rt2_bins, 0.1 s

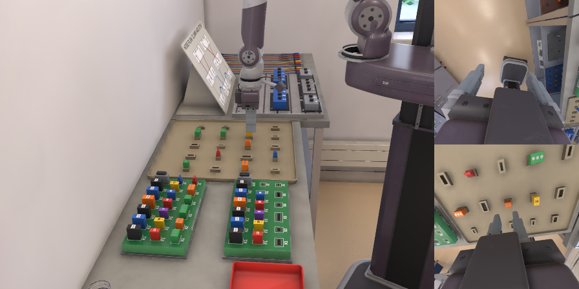R 204 -457 87, 0 0 -100, -87 -49 -1, 27. L 523 195 194, 0 0 -100, 0 -100 0, 94. Base. Camera 1205 176 644, -70 -54 -46, -59 81 -4

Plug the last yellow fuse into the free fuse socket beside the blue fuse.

0 116 119 125 128 128 128 182 128 128 128 128 128 128 0 128 128 128
